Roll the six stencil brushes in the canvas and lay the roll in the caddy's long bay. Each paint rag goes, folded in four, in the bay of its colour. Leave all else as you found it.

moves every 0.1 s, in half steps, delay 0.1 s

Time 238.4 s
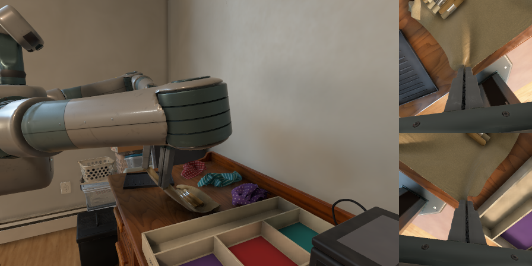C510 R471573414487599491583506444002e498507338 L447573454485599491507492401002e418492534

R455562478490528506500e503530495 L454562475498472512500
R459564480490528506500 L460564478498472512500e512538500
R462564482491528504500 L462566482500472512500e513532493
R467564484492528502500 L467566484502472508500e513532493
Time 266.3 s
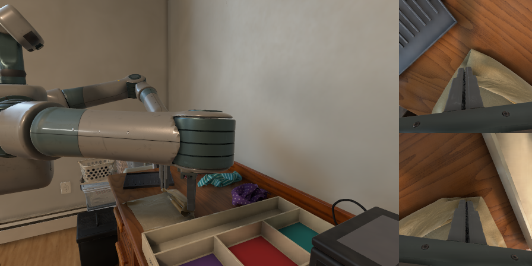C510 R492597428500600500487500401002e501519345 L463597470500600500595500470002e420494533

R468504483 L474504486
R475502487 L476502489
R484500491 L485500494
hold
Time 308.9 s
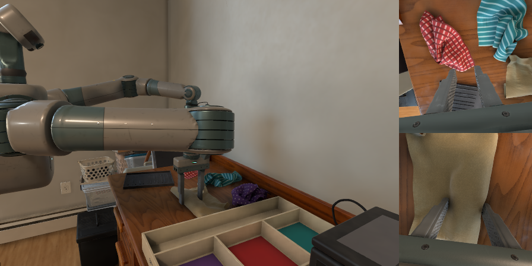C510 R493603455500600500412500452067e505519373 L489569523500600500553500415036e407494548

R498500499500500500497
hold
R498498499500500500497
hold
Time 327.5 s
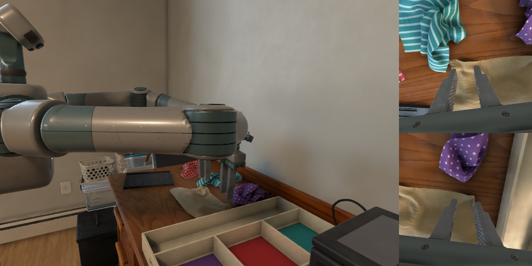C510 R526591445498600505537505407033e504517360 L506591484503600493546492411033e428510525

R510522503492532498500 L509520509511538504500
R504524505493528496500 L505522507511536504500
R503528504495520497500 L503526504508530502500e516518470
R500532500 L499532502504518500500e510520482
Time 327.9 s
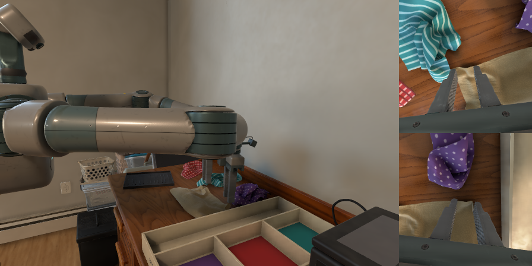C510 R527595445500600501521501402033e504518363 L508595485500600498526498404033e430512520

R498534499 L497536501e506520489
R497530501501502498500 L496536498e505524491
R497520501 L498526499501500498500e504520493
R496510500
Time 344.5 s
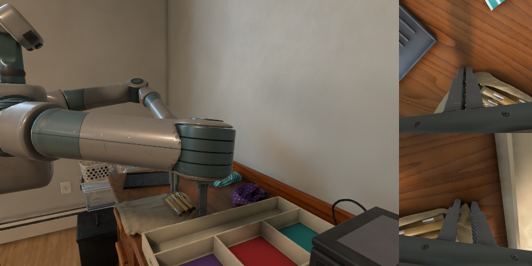C510 R503603430500600499513499401019e502522347 L474603474501600500593499462003e423499531

R498506499500500500495
R498504499
hold
R498506499
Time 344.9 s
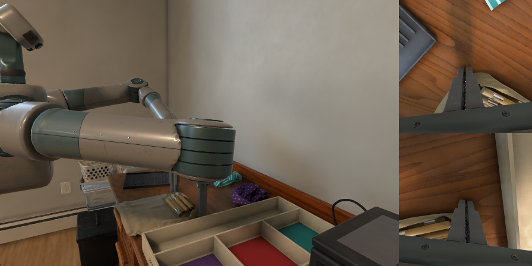C510 R503603430500600500513500401003e502522347 L474603474501600499593499462003e422499531

hold
hold
hold
hold
hold
hold
hold
hold
hold
R498504499
hold
R498506499
hold
hold
hold
hold
hold
hold
hold
hold
hold
hold
hold
hold
hold
hold
R498504499
hold
R498506499
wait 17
R502502505 L500502504502506501500
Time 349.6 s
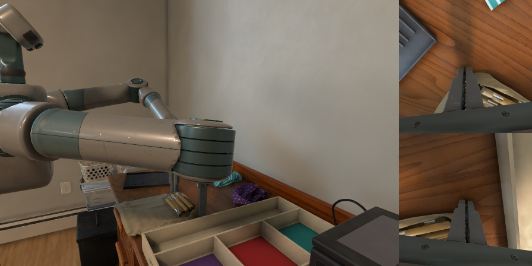C510 R503603430500600500513500401003e502523346 L474603474501600500593499462003e423499531

R506498510 L507500508502510501500
R512494516499500497500 L515496515501516503500
R516490520 L520492518499522502500
R520490522 L527492522500522500495
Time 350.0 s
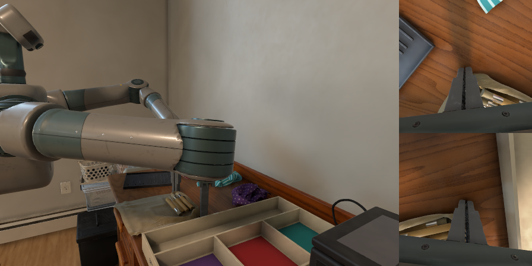C510 R505603433500600499513499401003e502522349 L477603476499600500589501454002e423501531

R524492522 L529492523501520498500
R530496521 L532496524
R531500522 L533498523500506500500
R533500523 L535500524
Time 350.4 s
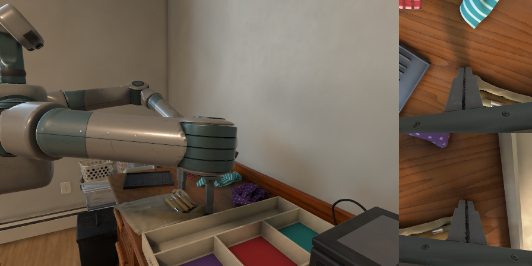C510 R510602436501600499513499401003e503522352 L482602480499600500584501446001e423502531

R531498522 L533500523
R531496519 L531498522e508510489
R525496516 L528498520
R520498513 L522498514
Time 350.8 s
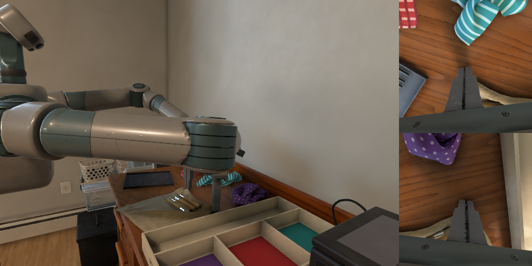C510 R517602440500600499513499401003e504522357 L489602484499600500584501446001e424505530

R512498511 L515498510
R505498507
R503498504
R500498500
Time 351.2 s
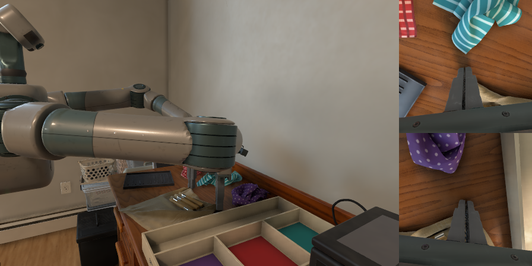C510 R519602442501600499513499401003e504522359 L492602485499600500584501446001e425505529

hold
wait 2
R497494501 L497494501
R496488500 L496490500
R492480498 L492482498
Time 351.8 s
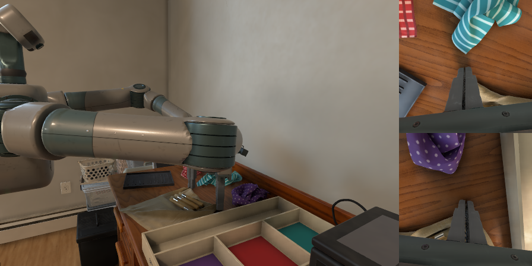C510 R519602442501600499513499401003e504522359 L492602485499600500584501446001e425505529

R489476494 L489476496
R488472493 L485472494
R483470493 L482472495
R480470491 L482474492
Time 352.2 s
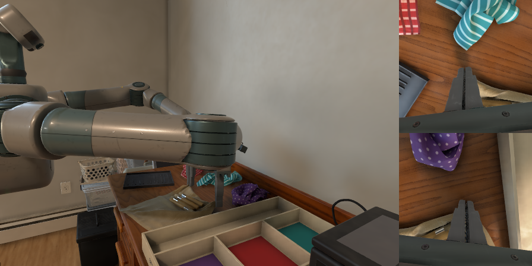C510 R517598441501600500513500401003e504520357 L490598485499600500584500446001e423502530

R479472488 L479476488
R477474487e498484487 L478474486
R475476487e498486487 L476474485
R472476485e497486485 L476474485
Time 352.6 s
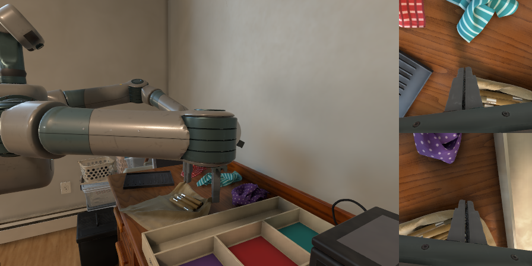C510 R514593439501600500513500401003e503517354 L486593482499600500584501446001e422498531

R472478485 L474476486
R475476484 L474476486
R476474485 L475476487
R477476487 L475478487500500500500
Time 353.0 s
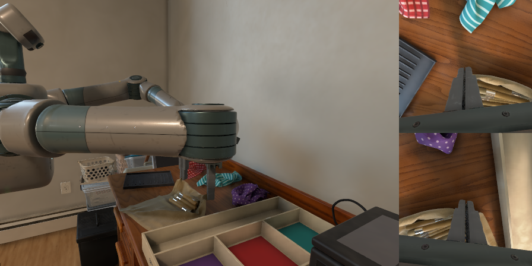C510 R510589436501600500513500401003e503516352 L483589480500600500584500446001e421495532

R481480489 L479480488e494480499
R484484491 L484484491
R488488493 L488488493
R490492497
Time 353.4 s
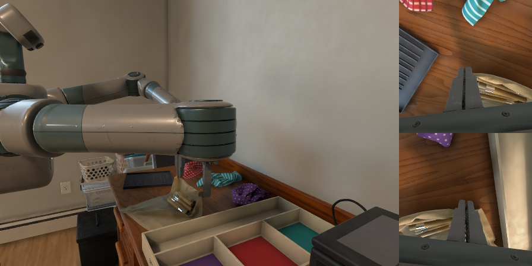C510 R506586434501600500513500401003e502514349 L479586478500600500584500446001e420491532

hold
hold
L497498501
hold
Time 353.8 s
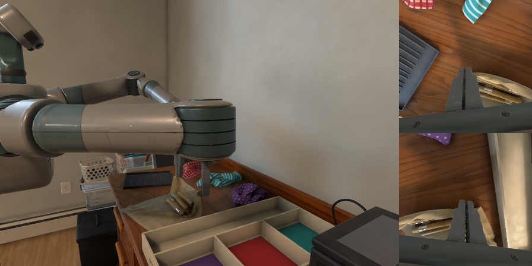C510 R506585433501600500513499401003e502514349 L479585477499600500584501446001e420490532

hold
hold
R499500502 L503502504
R503504504500498500500 L507504508500502500500
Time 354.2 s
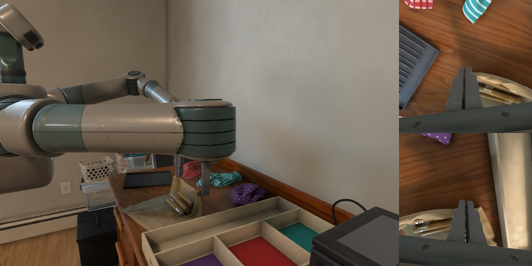C510 R506585433501600500513499401003e502514349 L479585477499600500584501446001e420491532

R505510507 L516510513
R509514509500496500500 L523514517500504500500
R509516512500496500500 L528518520
R510518510500494500500 L530518521501504498500
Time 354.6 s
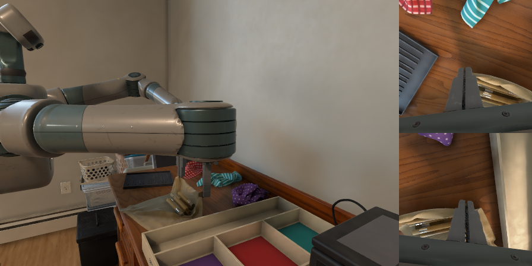C510 R507587435501600499514499401003e502515350 L482588480499600500583501445001e421494531

R509520512 L531518522501506498500
R509518512501496498500 L534516521
R509518512501496498500 L536514522500504500500
R510520510500496500500 L535512524498504499500
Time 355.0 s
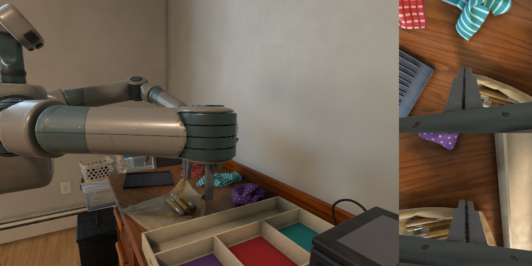C510 R509591437500600500517500401003e503517352 L488591483499600500582501442001e422497530

R510522508500496500500 L535514524499504497500
R510520508500496500500 L535514524501504498500e513522484
R508518507 L534510521501504498500
R507516508501496498500 L531508519
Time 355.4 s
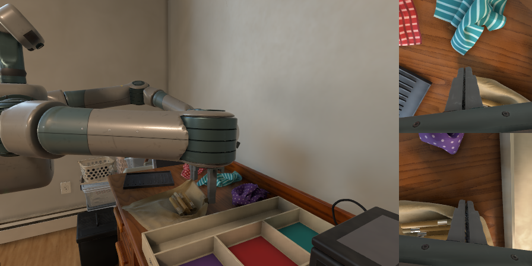C510 R511595438500600500520500402003e503519354 L495593487499600500580500440001e424502529

R505512507 L524506515501502498500
R502508505500498500500 L515504510501502498500
R500504504 L506500506
L501498503
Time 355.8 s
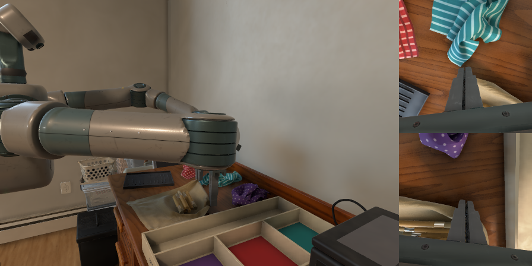C510 R513597439501600500521500402003e504520355 L500595490500600500579500439001e426505526

hold
R498498499
hold
hold
hold
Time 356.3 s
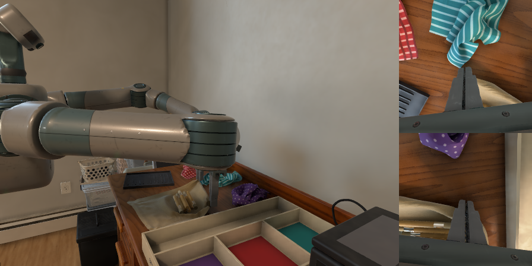C510 R513598439500600500521500402003e504521355 L500595490500600500579500439001e426505526

R496496500 L494496499
R492494498 L489492496
R489490496 L482488492
R485490494 L476484489
R483488493 L473480487
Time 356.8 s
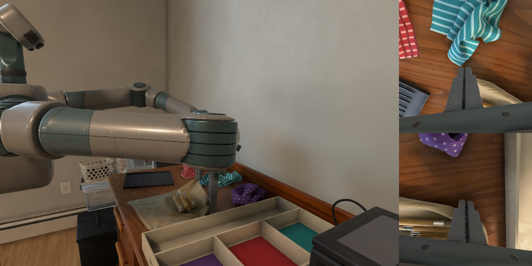C510 R512597439500600500521500402003e503520355 L498594489500600500579500439001e425503528

R482488492 L470478484
R482488492 L468478483
R480490491e498490495 L467478484e493478505
R480490491 L467476484
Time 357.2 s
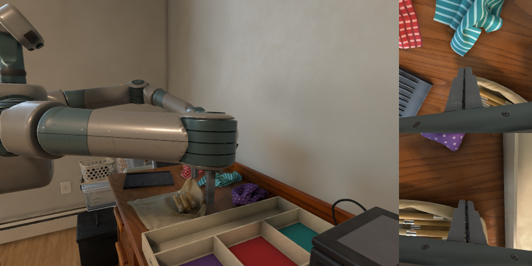C510 R509595437500600500521500402003e503519353 L493590486500600500579500439001e423499530

R480488491 L467476482
R482488492 L465478481
R484486491 L467480482
R484484491 L468478483
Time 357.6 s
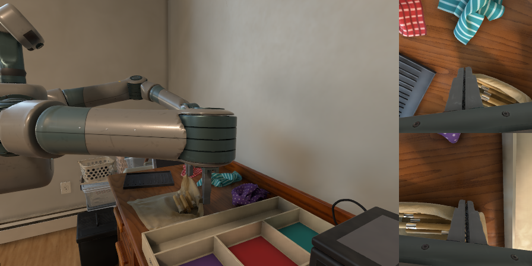C510 R506594436500600500521500402003e503517351 L488586483500600500579500439001e421494531

R484484491 L468476483
R483482493 L470472484
R483482493 L472472485
R485482494 L472472485
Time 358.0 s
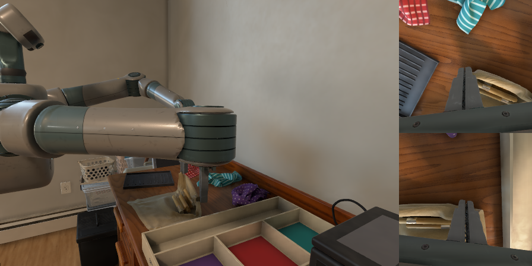C510 R504591434500600500521500402003e502517350 L483583480500600500579500439001e420491532

R485484494 L473470487e491476500
R483484493 L473468487
R484482491 L473468487
R484482491 L474468486
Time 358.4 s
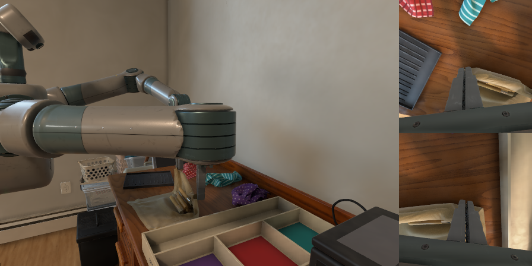C510 R501588433500600500521500402003e502515348 L478577477500600500579500439001e417485532

R483484493 L474470486
R482484492 L474470488
R483484493 L474470490
R484484491 L474472488
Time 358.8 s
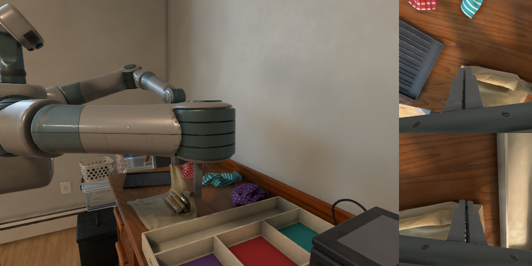C510 R498585431500600500521500402003e501514346 L474571475500600500579500439001e415481533

R488486493 L477474487
R489488494 L482480490
R492492498 L488484493
hold
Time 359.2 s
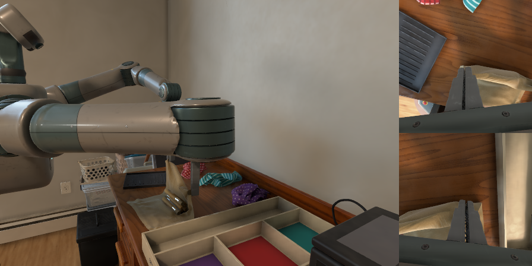C510 R496583430500600500521500402003e501513345 L470567473500600500579500439001e414479533

L494496499
hold
hold
L497498501
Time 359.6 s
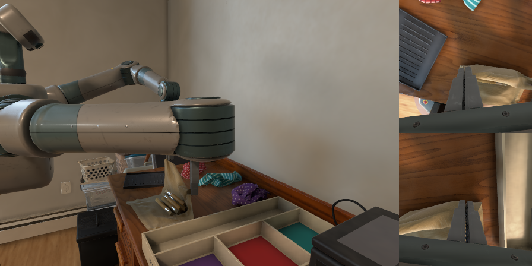C510 R496583430500600500521500402003e501513345 L470567473500600500579500439001e414478533

hold
hold
hold
hold
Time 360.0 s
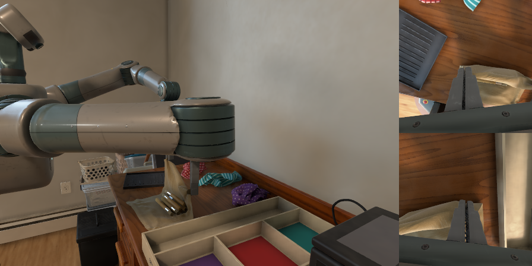C510 R496583430500600500521500402003e501513345 L470567473500600500579500439001e414478533

hold
R492492498 L495496497
R487488495 L493494496
R482482492 L489490494
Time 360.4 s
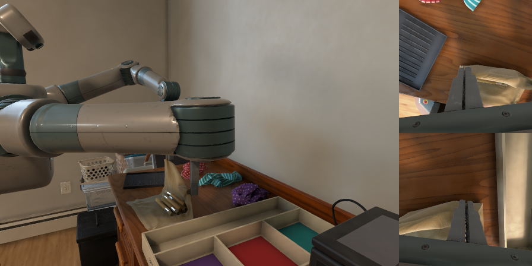C510 R496583430500600500521500402003e501513345 L470567473500600500579500439001e414478533

R481478489 L486486492
R479476488 L486484492
R479476488 L486486492
R482480490 L487488495
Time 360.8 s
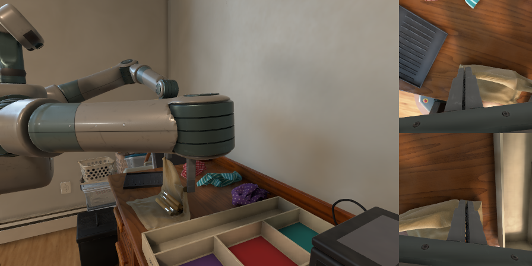C510 R492579428500600500521500402003e500511343 L468564471500600500579500439001e413477533

R485484494 L489490496e497492496
R490490497 Le499494497
R494494499
hold
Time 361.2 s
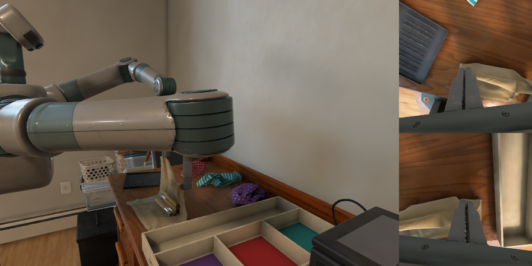C510 R490577427500600500521500402003e500510343 L466563470500600500579500439001e412475532

hold
hold
hold
R506500506 L510500508500502500500
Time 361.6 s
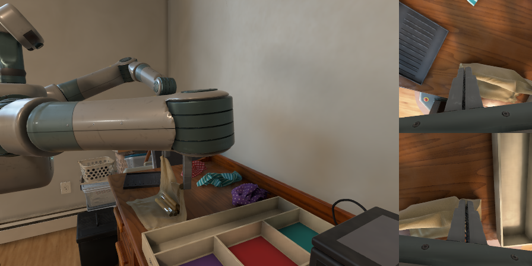C510 R490577427500600500521500402003e500510343 L466563470500600500579500439001e412475532

R517502511500498500500 L524504515
R529506518500496500500e505502516 L538508526500504500500
R536510522500496500500e506500519 L549512531500506500500
R538512523501494498500 L553516532500508500500
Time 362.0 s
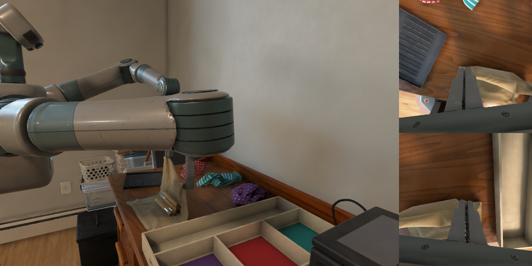C510 R494577429500600500523500403003e501510345 L472564473500600500578500438001e414478532

R536516522501494498500 L553522529500508500500
R534522521501492498500 L550528530500508500500
R532526520500490500500 L546534528501510498500
R531530519498488499500 L545540527499510497500
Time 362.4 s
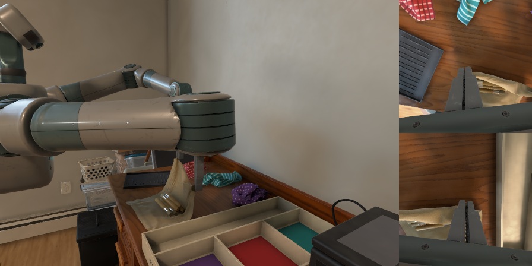C510 R501581433500600500527500404003e502512348 L482569479499600500575501434001e418485531

R530532516499488497500 L542544523499510497500e522540489
R524530511501490498500 L534540521501508498500
R518524508501492498500 L522532514501508498500
L511518508
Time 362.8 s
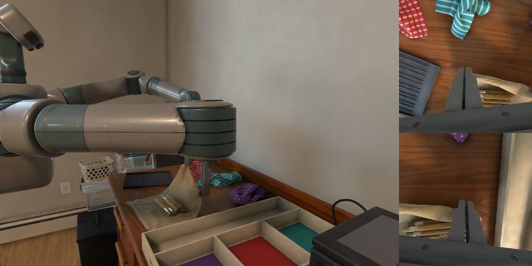C510 R506587435500600500533500406003e503515351 L489576483499600499571500430001e421490530

R500504504
hold
hold
hold
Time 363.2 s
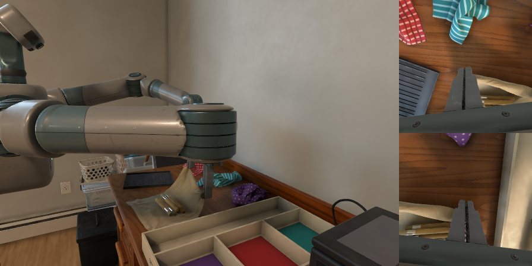C510 R508588436501600500535500406003e503516351 L490578484500600500570500428001e421492530

R498498499500500500527
hold
hold
hold
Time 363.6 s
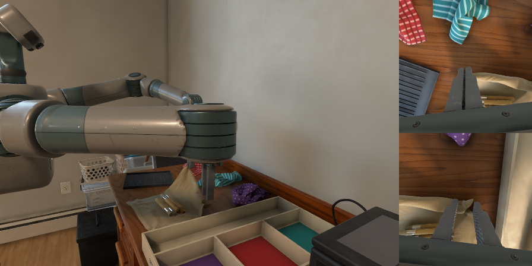C510 R508588436501600500535500406030e503516351 L491578484500600500570500428001e421492530

hold
hold
hold
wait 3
R488492489500498500500 L503506504500502500500
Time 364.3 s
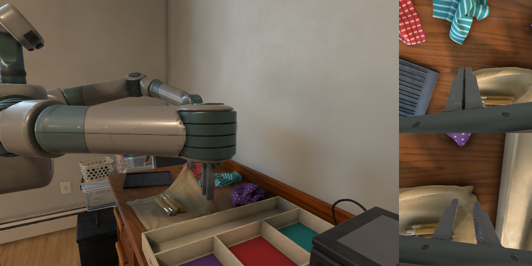C510 R508588436501600500535500406030e503516351 L491578484500600500570500428001e421492530

R475486475499496502500 L511516506
R460480457498494504500 L518530510500506500500
R449480447497494505500 L522538510500506500500
R440482442496492507500e487488454 L521544512500508500500
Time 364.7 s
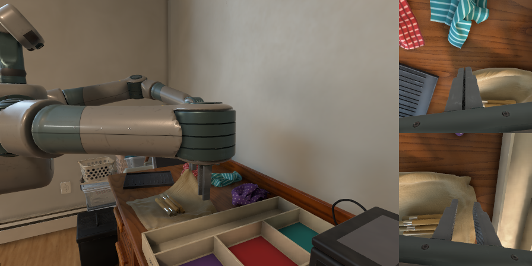C510 R503586431499600499537500407030e502515347 L493582485499600500568500427001e422495529

R435484444496492507500 L519544511501508498500
R429490450496490507500 L514546508501508498500
R427498455496490507500 L511548506499508497500e514536492
R423504458496488507500 L508550502498508499500e512534491
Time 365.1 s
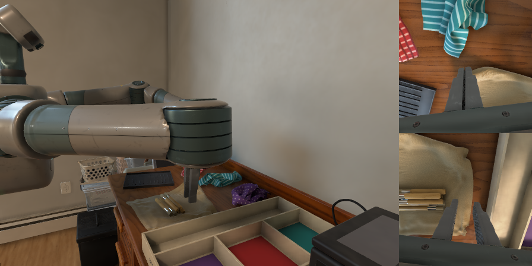C510 R490584420495600497543499410030e499514337 L497592486499600500564500423001e425503527

R424508460496488507500 L508548502500508500500
R434510466497490505500 L505542498
R451508478497494505500 L501532498501504498500
R470504488498496504500 L498518499
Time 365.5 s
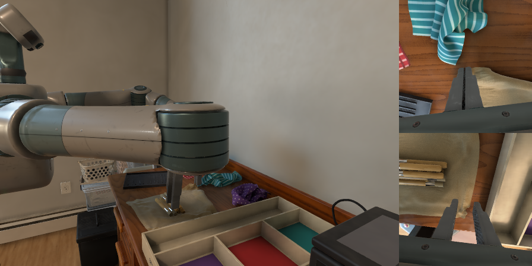C510 R478586413493600495549499413030e497515333 L499600486499600500561500421001e427508526

hold
hold
hold
L498498499500500500521
hold
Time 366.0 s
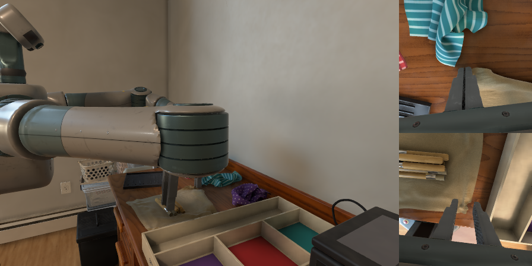C510 R476586413492599495550499413030e497515333 L498601486500600500561500420001e427509526

hold
L497498501
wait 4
R496500500 L497482501500502500500
R494502499 L497464501500504500500
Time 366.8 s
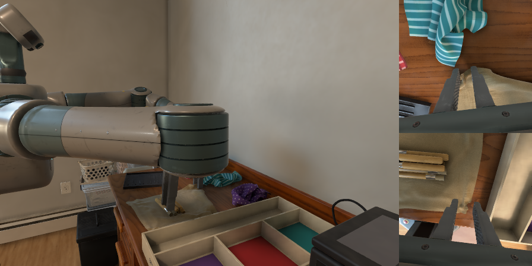C510 R476586413492599495550499413030e497515333 L499601486499600500560500420022e427509526

R490502497 L494448499500506500500
R489502499 L485444494500506500500
R487504499499500502500 L465446485500506500500e482460515
R485504499 L442454477500506500500e480456521
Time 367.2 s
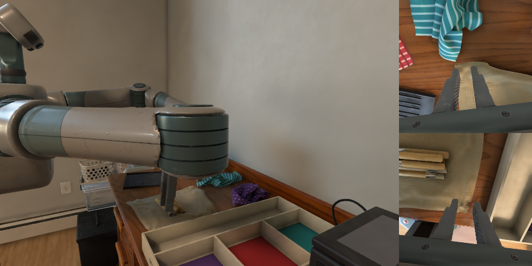C510 R475587412491599494550500413030e497515333 L496591485500600500557500418022e425503528

R485504499 L418462466e473456529
R485504499 L403468456500504500500e471456528
R485504499 L393476450499504502500e473460524
R486504497499500502500 L388482446499504502500e476464519
